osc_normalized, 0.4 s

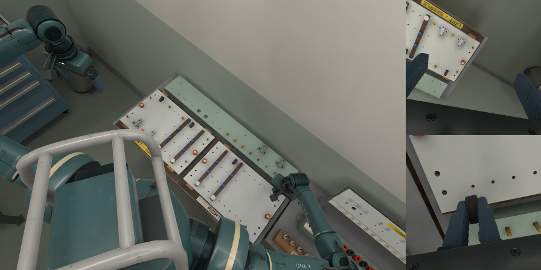R 386 -421 52, 1 -1 -100, 32 95 0, 13. L 339 362 444, 0 0 -100, 0 100 0, 110. Base. Camera 67 -99 1047, 40 8 -91, 39 -92 9

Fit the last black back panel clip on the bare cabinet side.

[-0.013, -0.004, -0.105, 0.000, 0.000, 0.000, 1.00, 0.000, 0.000, 0.000, 0.000, 0.000, 0.000, -1.00, 0.000, 0.000, 0.000]
